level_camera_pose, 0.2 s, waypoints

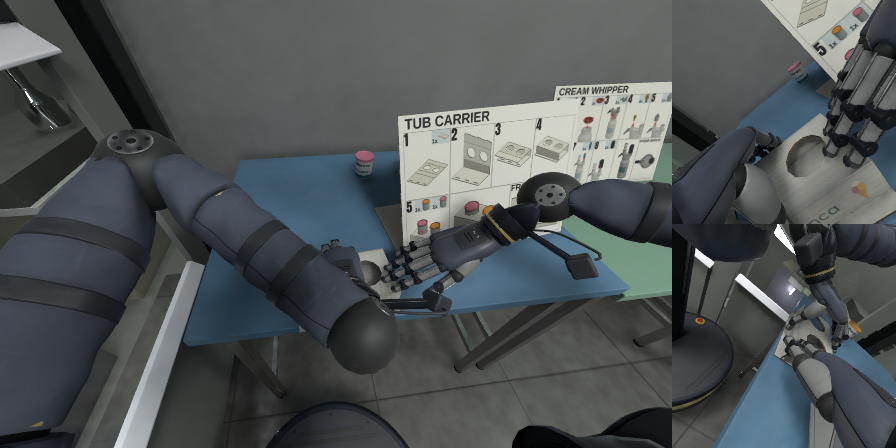R 200 410 241, -4 100 0, -99 -4 -14, 32, tips 55 104 74, 27 144 96, 5 156 99, -18 145 97, -40 123 85. L 16 407 249, -5 96 29, 16 29 -94, 96, tips 15 19 119, 21 -105 124, 4 -103 126, -12 -102 122, -28 -98 106. Base. Camera 437, 0 71 70, 100 0 0
R550602310496600500401496486032t500500500i500500500m500500500r500500500l500500500 L504602312495596529516529406096t500500500i500500500m500500500r500500500l500500500 B500500500

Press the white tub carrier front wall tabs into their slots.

R550603310498600500401498486030i500501499m499495505r500499501 L504603313494595531515531406093t500494502i500505502r500501501l499498499
